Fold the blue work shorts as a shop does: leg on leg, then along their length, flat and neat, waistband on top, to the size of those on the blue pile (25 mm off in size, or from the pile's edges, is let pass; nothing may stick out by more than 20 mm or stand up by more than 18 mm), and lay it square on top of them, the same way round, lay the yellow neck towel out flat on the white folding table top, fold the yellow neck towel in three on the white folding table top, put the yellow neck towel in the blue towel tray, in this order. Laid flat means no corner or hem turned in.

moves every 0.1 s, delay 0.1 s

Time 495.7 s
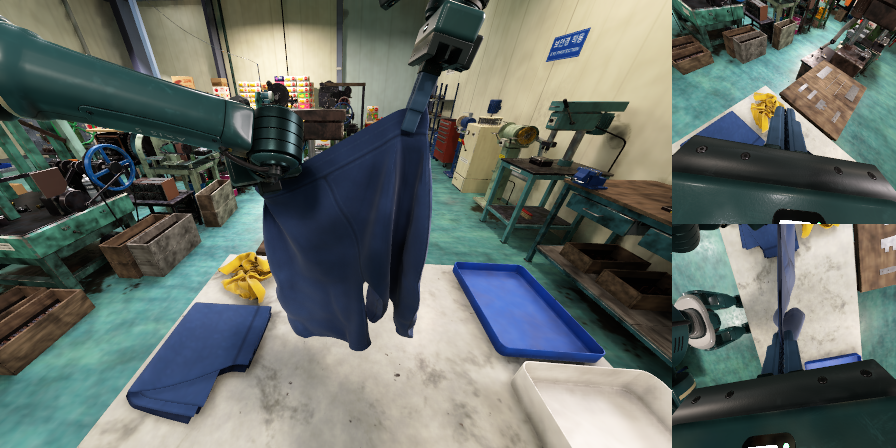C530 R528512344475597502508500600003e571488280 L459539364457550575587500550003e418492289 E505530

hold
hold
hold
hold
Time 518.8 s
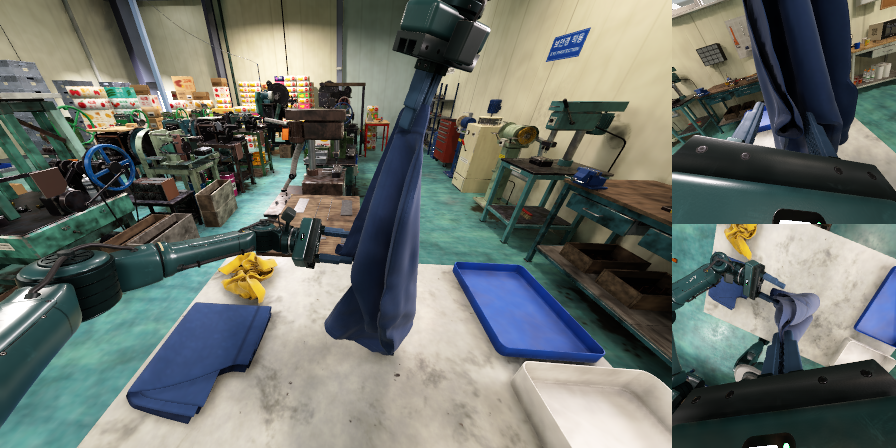C530 R528511344480597514585510551003e573483274 L511577356599504486486547413054e411557307 E505530

L500500500500500500460
L500500500500500500464
hold
hold
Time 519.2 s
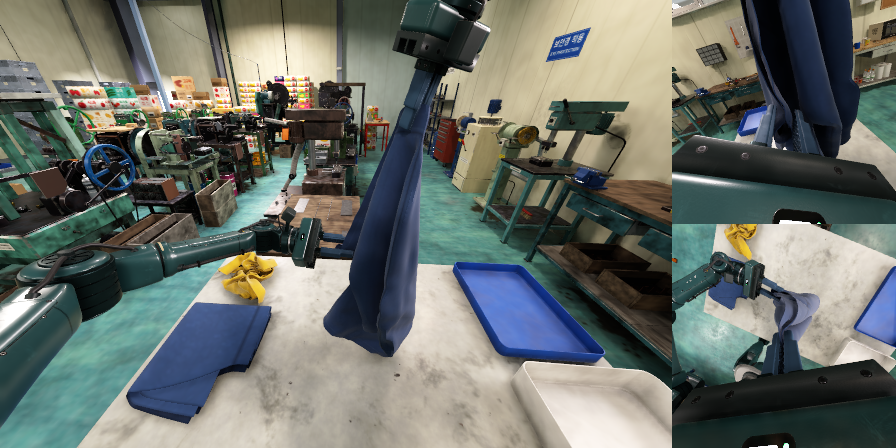C530 R528511344480597514585510551003e573483274 L511577356599504486486547413018e411557307 E505530

hold
hold
hold
hold
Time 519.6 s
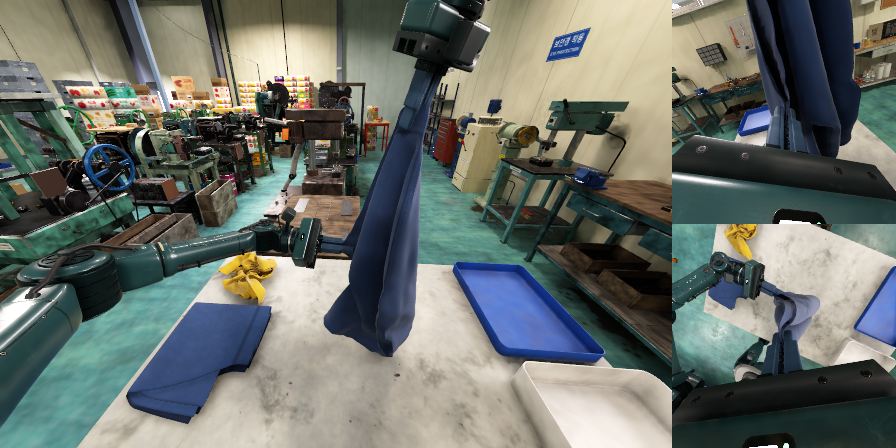C530 R528511344480597514585510551003e573483274 L511577356599504486486547413003e411558307 E505530

hold
hold
hold
hold
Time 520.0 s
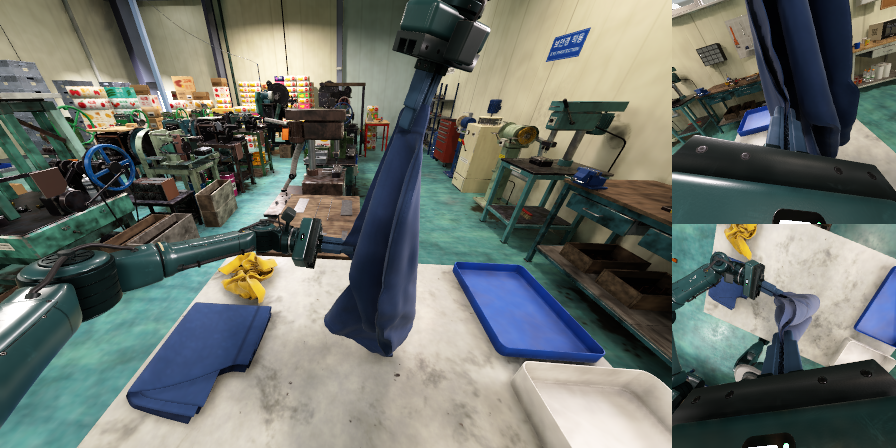C530 R528511344480597514585510551003e573483274 L511577356599504486486547413003e411558307 E505530

hold
R503500496502499500500 L494493503503499505500e495484500
R505500493504497499500 L487487506505498510500
R507500490505496498500e517497489 L483481508507497513500
